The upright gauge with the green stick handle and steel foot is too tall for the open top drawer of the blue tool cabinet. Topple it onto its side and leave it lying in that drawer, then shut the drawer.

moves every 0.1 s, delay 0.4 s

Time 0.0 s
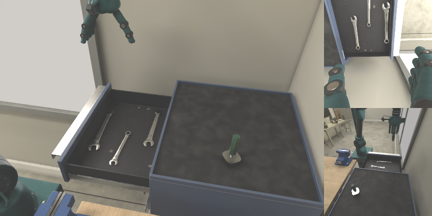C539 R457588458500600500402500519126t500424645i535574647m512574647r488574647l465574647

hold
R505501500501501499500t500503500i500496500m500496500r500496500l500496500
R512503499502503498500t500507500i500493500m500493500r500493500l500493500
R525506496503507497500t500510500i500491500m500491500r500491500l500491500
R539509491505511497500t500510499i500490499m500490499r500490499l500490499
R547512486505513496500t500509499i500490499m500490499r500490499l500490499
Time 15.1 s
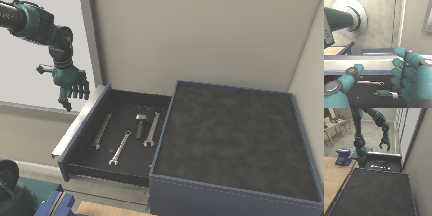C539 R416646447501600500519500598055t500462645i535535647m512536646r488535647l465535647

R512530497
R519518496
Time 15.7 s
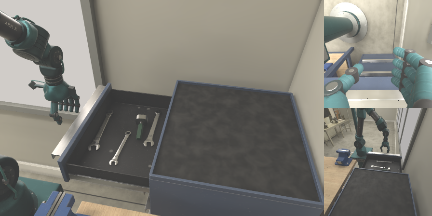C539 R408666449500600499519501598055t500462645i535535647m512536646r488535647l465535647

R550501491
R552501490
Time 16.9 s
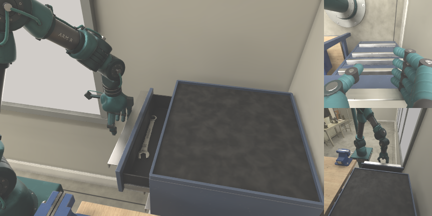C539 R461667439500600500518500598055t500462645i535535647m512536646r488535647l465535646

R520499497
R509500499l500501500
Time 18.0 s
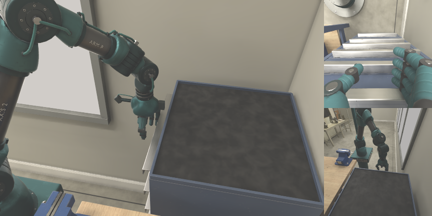C539 R485667434500600500518500598055t500462645i535535647m512536646r488535647l465536646

R470460506t500488500i500510500m500510500r500510500l500509500
R478462504i500507500r500507500
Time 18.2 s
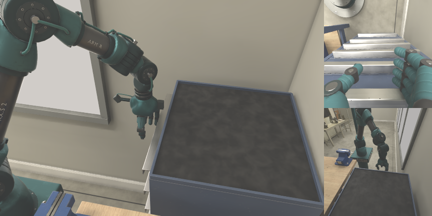C539 R484666434500600500519500598060t500460645i535539647m512539646r488539647l465539646

R485472503
R492484501
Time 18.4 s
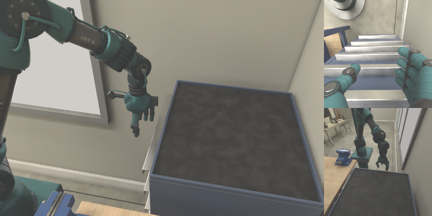C539 R476660436500600500519500598076t500453645i535547647m512547647r488547647l465548647

Rm500501500
R499499500
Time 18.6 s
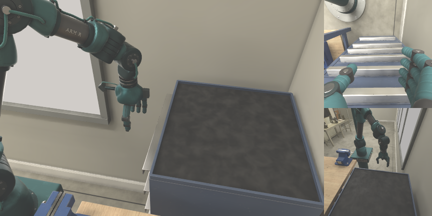C539 R471654437501600500519500598086t500448645i535552647m512552647r488552647l465553647

hold
hold
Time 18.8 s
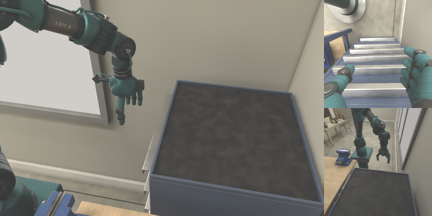C539 R468647437501600500519500598092t500444645i535555647m512555647r488555647l465555647

hold
hold
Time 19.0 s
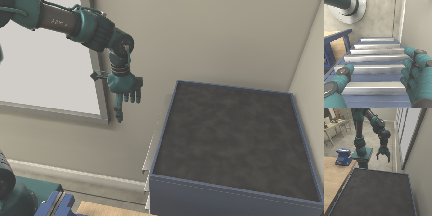C539 R467646438500600500519500598093t500444645i535555647m512555647r488555647l465555647

hold
hold
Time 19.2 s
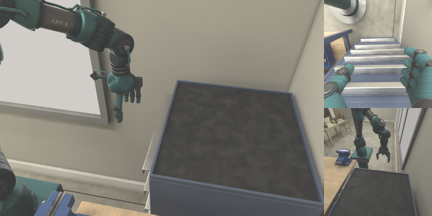C539 R467646438500600500519500598094t500443645i535555647m512555647r488555647l465555647

hold
hold
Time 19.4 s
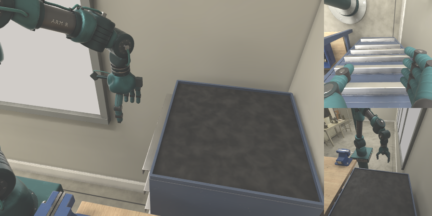C539 R467646438500600500519500598094t500443645i535555647m512555647r488555647l465555647

hold
hold
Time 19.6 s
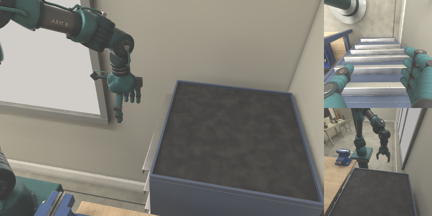C539 R467646438500600500519500598094t500443645i535555647m512555647r488555647l465555647

hold
hold
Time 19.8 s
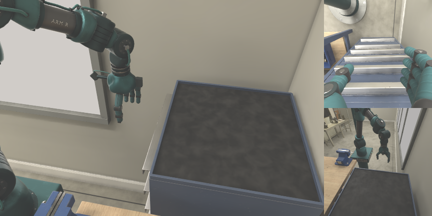C539 R467646438500600500519500598094t500443645i535555647m512555647r488555647l465555647

done
